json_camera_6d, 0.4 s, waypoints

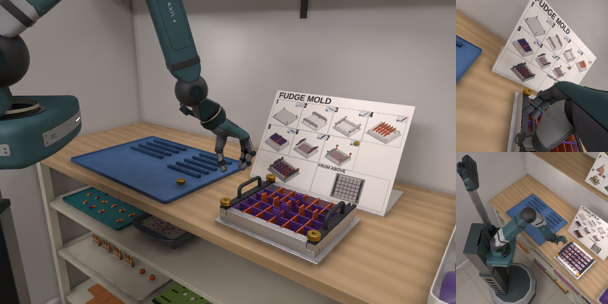R 14 35 942, 0 95 32, 91 -13 39, 35, tips 16 22 124, 24 72 125, 6 72 125. Base. Camera 1309, 0 -95 -33
{"arm": {"position": [0.014, 0.035, 0.942], "rotation": [-0.411, -0.292, 0.863, 0.912, -0.132, 0.390], "gripper": 0.035, "thumb": [0.016, 0.022, 0.124], "index": [0.024, 0.072, 0.125], "middle": [0.006, 0.072, 0.125]}, "base": [0.000, 0.000, 0.000]}

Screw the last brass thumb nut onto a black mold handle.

{"arm": {"position": [-0.100, 0.034, 1.045], "rotation": [-0.666, -0.243, 0.706, 0.746, -0.211, 0.631], "gripper": 0.036, "thumb": [0.016, 0.023, 0.124], "index": [0.024, 0.071, 0.125], "middle": [0.006, 0.072, 0.125]}, "base": [0.000, 0.000, 0.000]}
